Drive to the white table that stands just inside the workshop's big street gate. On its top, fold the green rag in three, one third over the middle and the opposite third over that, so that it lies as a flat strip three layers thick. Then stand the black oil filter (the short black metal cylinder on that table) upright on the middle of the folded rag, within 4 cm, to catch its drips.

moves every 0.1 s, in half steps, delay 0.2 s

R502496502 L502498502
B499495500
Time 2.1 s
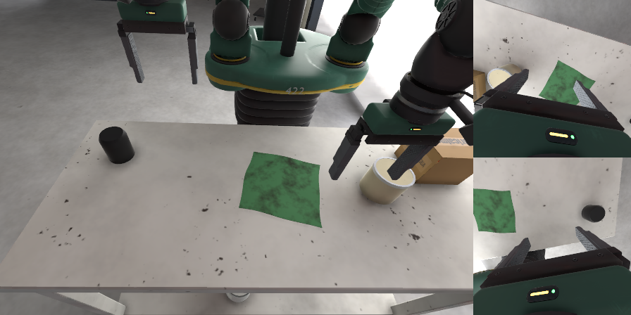C548 R465565366500600500400500496110e496475434 L568584317500600500400500496110e584495391

B497484500
L498496504 B495469500
B493455500
B492447500
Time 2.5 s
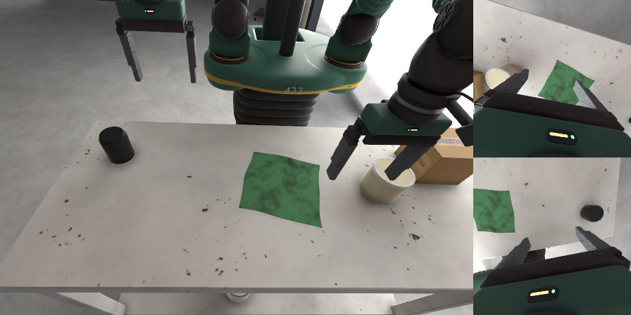C548 R461564366499600500400499495110e489475435 L564584318499600500400499496110e577495392

B492445500
B492450500
B493459500
B495473500
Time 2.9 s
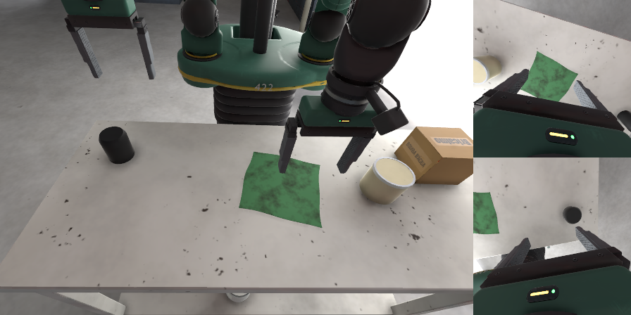C548 R433566369501600500400501496110e466475437 L536584320501600500400501496110e554495394

B498488500
hold
hold
hold
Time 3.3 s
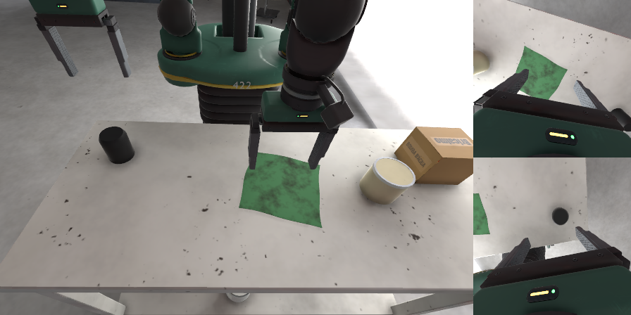C548 R427565370501600500400501496110e459475440 L530584321501600500400501496110e548494395

hold
R486502504
hold
hold
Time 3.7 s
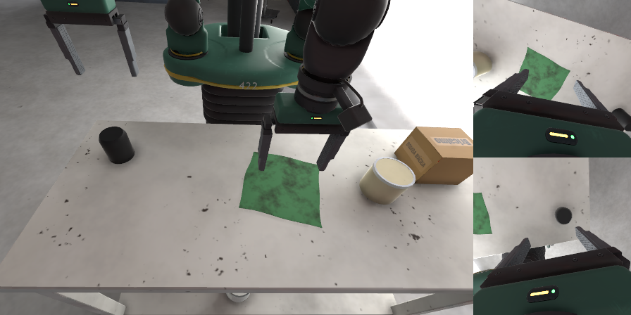C548 R429565370500600500400500496110e459475439 L531584321500600500400500496110e547495395

hold
hold
L528510514500506502489 B500500500
L550526525500510504474
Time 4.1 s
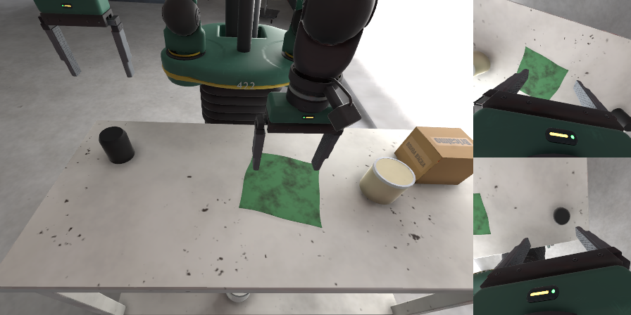C548 R427565370500600500400500496110e458475438 L530584321500600500400500496110e547495395

L566536533500514504500
L572540537500516504477
L578544539500518504500
L578546539500520506474
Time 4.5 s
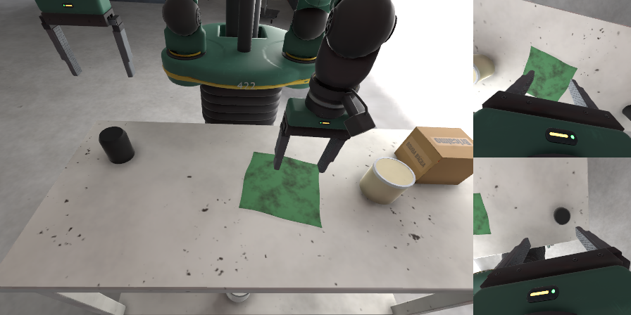C548 R427565370500600500400500496110e458475438 L542591327498600501400498505070e553491398

L576550537500522506500
L570556535500522506500
L560568531500514504500
L548578525
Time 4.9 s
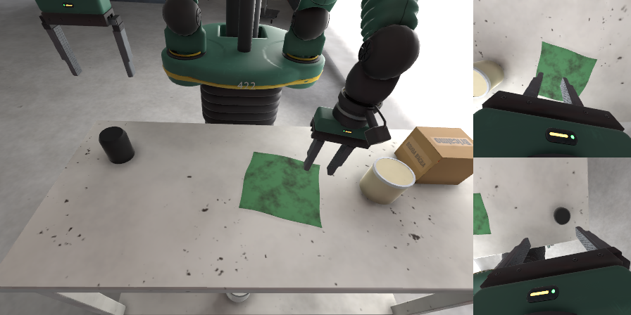C548 R428565370500600500400500496110e458475438 L557603334493600501402493521044e561490399

R500498502 L534584518
L522582512
L510570506
L504554504
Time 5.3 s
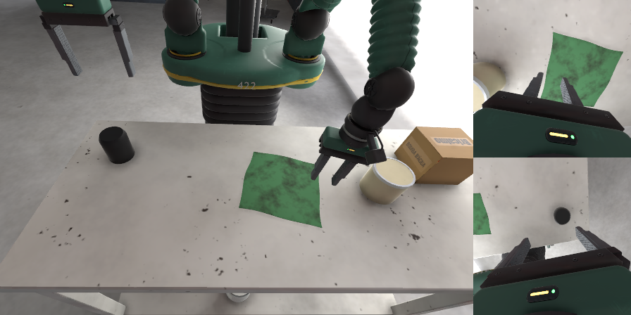C548 R428565370500600500400500496110e458475438 L565620338492600502403492523044e566496392

L500530502
L500508502
hold
hold
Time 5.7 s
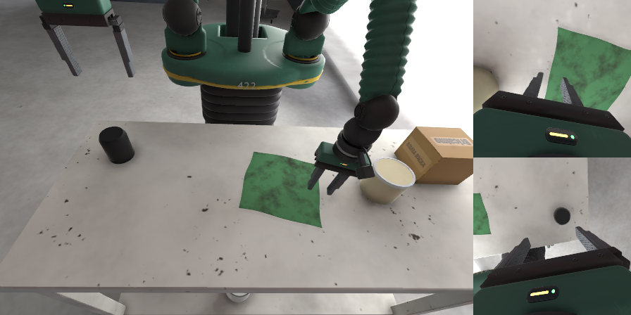C548 R428565370500600500400500496110e458475438 L565628338493600502403493523044e567500388

hold
hold
L500494502
hold
hold
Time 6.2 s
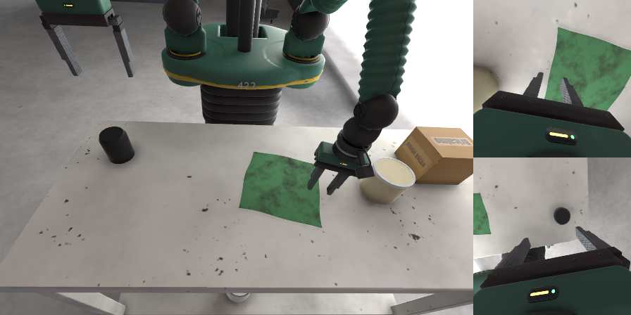C548 R428565370500600500400500496110e458475438 L565628338493600501403493523044e567500389

hold
L502500502
L504504502
L504508502
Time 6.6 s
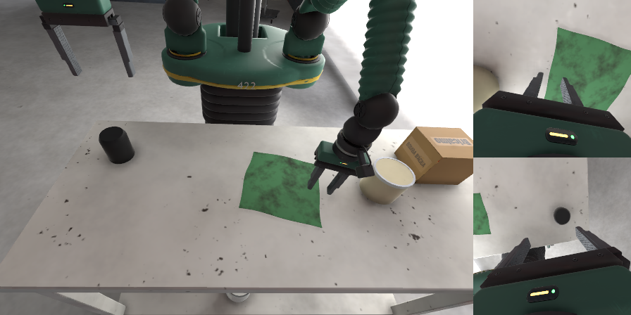C548 R428565370500600500400500496110e458475438 L565628338493600501403493523044e567500389

L504510502
L502510502
L502508502
L500508502
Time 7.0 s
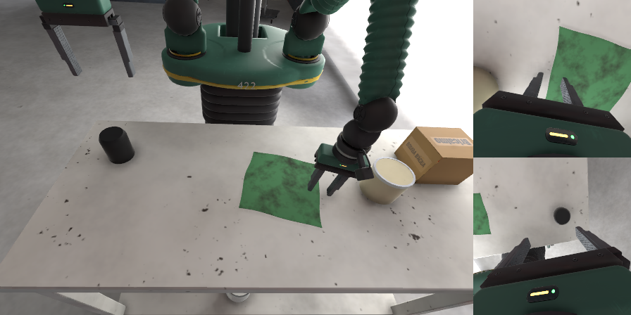C548 R428565370500600500400500496110e458475438 L566630338493600501403493523044e567501387

L500508502
L500510502
L500498502
hold
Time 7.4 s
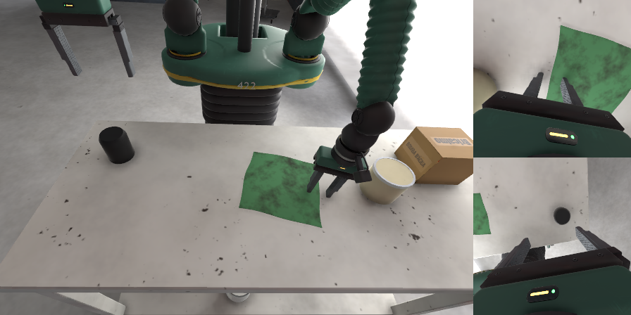C548 R428565370500600500400500496110e458475438 L566632338493600501403493523044e567502386

hold
hold
hold
hold
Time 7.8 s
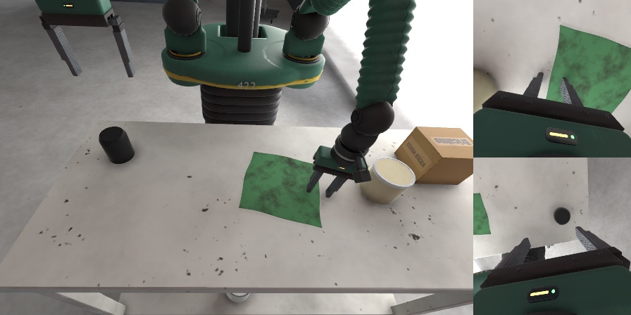C548 R428565370500600500400500496110e458475438 L566632338493600501403493523044e567502387

L492498502
L482498502500502500500
L476498504
L476498506
L480498508
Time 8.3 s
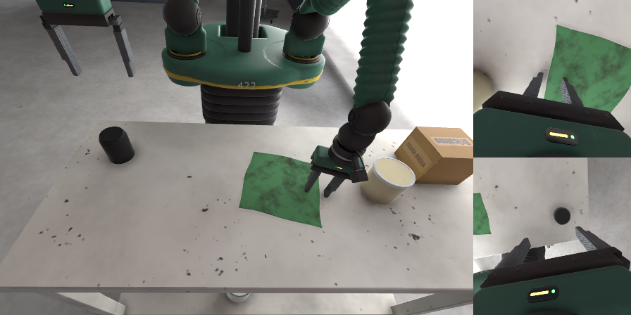C548 R428565370500600500400500496110e458475438 L563632339493600502403493523044e565502387

L480496508
L484488506
L488482504
L488480506
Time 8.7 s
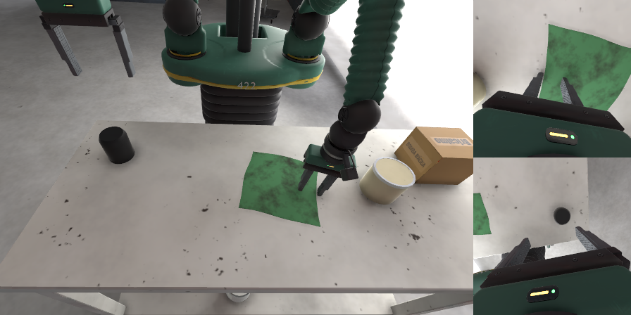C548 R428565370500600500400500496110e458475438 L559631339493600501403493523044e563501387

L486480506
L486482506
L486484506
L486486504
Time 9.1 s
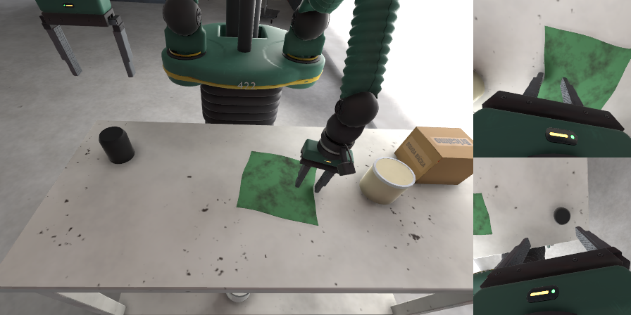C548 R428565370500600500400500496110e458475438 L556627340493600501403493523044e562499389

L486488504
L490492504
L496498504
L500506504
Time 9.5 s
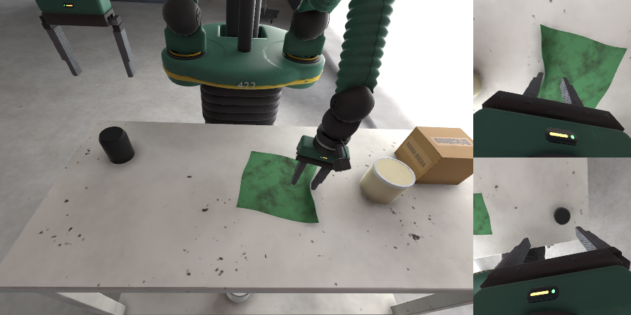C548 R428565370500600500400500496110e458475438 L553626341493600501403493523044e560497391

L500516502
L500522502
L502520500500500500478
L512512498
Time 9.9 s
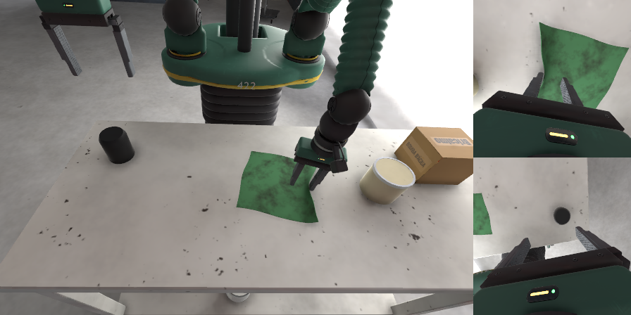C548 R428565370500600500400500496110e458475438 L553629341493600502403493523044e560499389

L522504498500500500460
L526498496500500500473
L526498496
hold
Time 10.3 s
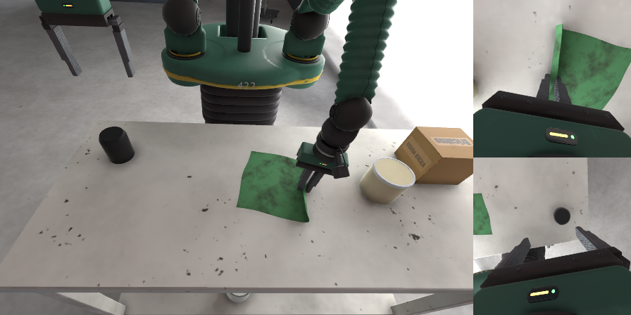C548 R428565370500600500400500496110e458475438 L557631340493600502403493523002e562501387

L506498500
L502498502
hold
hold
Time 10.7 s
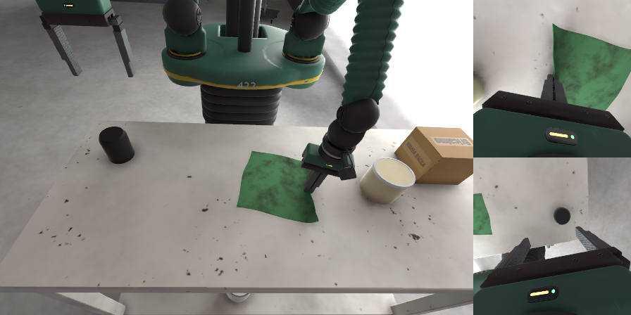C548 R428565370500600500400500496110e458475438 L559631340493600502403493523002e563501387

hold
hold
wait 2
Le528502500
Le552506501
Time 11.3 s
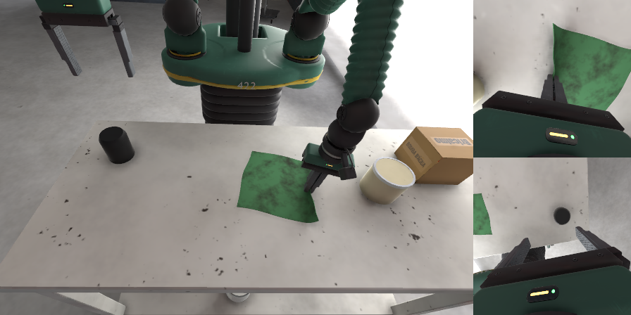C548 R428565370500600500400500496110e458475438 L559631340493600502403493523002e563501387

Le560510501
Le560512501
Le562516501
Le562520503
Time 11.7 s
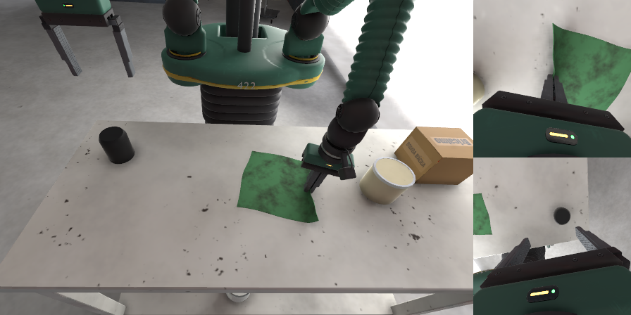C548 R428565370500600500400500496110e458475438 L559631340493600502403493523002e574503388

Le564526503
L500496502498500496500e544520503
L498488502496500490500e502498502
L494480504496500480500e458480499
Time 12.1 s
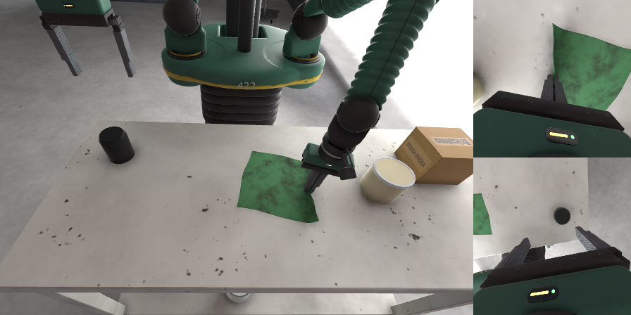C548 R428565370500600500400500496110e458475438 L559631340494600501403494523002e586506388

L488476506494500470500
L482476506490500464500
L478478508490500462500
L474480508490500462500
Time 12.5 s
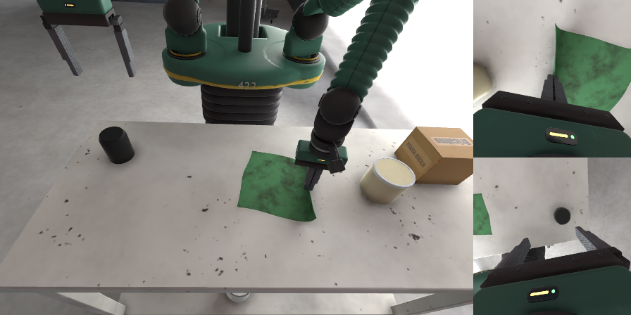C548 R428565370500600500400500496110e458475439 L557627340512599497404513523002e573501389

L472486510491500460500
L470492510490500460500
L470498510490500460500
L470502510490500462500
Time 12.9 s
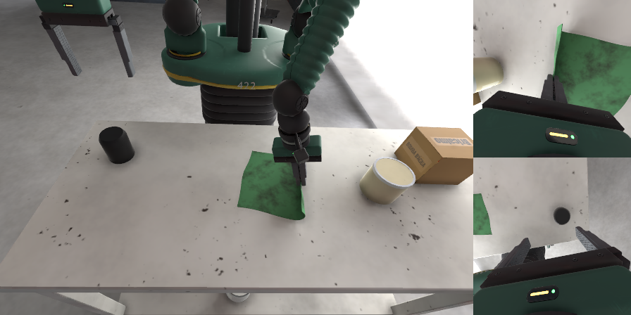C548 R428565370500600500400500496110e458475438 L551625342539592491411540521002e554501387

L472506510490500462500
L476510508490500464500
L482512506490502470500
L488510506494502478500
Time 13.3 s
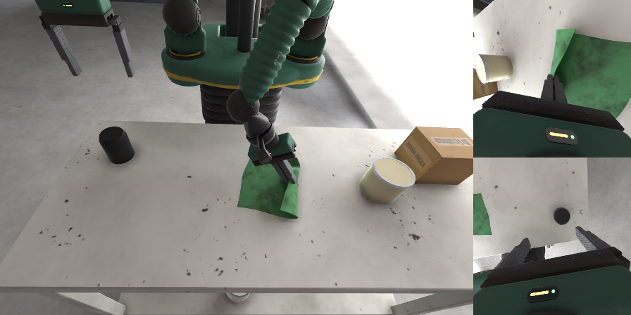C548 R427565370500600500400500496110e458475438 L545626343562578486425563518002e537510385

L496506504
hold
hold
hold
